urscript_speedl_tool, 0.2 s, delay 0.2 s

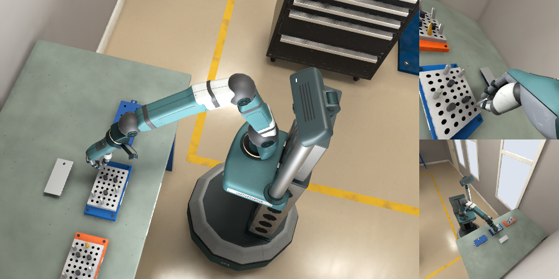R -220 1495 704, 0 100 1, -97 0 -25, 3, tips 15 37 124, 24 55 126, 7 57 125. Base. Camera 2451, 9 87 48, 99 -10 0

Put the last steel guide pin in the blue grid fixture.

speedl(in_tool([0.002, 0.001, 0.005, 0.00, 0.00, 0.00]), a=5)
rq_move(255)
set_thumb([0.000, 0.000, 0.000])
set_index([0.000, 0.000, 0.000])
set_middle([0.000, 0.000, 0.000])
set_base([0.000, 0.000, 0.00])
